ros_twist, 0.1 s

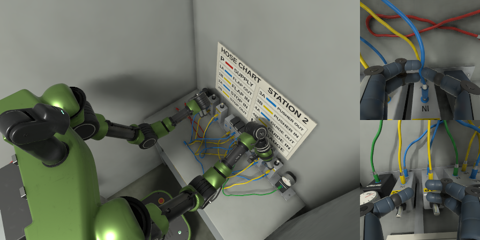R 684 -187 175, 9 0 -100, 0 100 0, 18, tips 0 -18 130, 12 16 131, -12 17 131. L 650 268 85, 11 -2 -99, 18 98 0, 0, tips 0 11 130, 12 -6 131, -12 -6 131. Base. Camera 212 -380 1277, 22 48 -85, 83 -54 -10

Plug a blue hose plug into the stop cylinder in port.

right_twist: {linear: {x: 0.000, y: 0.000, z: 0.000}, angular: {x: 0.00, y: 0.00, z: 0.00}}
right_gripper: {position: 0.017}
right_thumb: {thumb_x: 0.000, thumb_y: 0.000, thumb_z: 0.000}
right_index: {index_x: 0.000, index_y: 0.000, index_z: 0.000}
right_middle: {middle_x: 0.000, middle_y: 0.000, middle_z: 0.000}
left_twist: {linear: {x: 0.020, y: 0.004, z: -0.002}, angular: {x: -0.03, y: -0.02, z: 0.18}}
left_gripper: {position: 0.002}
left_thumb: {thumb_x: 0.000, thumb_y: 0.035, thumb_z: 0.015}
left_index: {index_x: 0.000, index_y: -0.041, index_z: 0.010}
left_middle: {middle_x: 0.000, middle_y: -0.040, middle_z: 0.014}
cmd_vel: {linear: {x: 0.000, y: 0.000}, angular: {z: 0.00}}
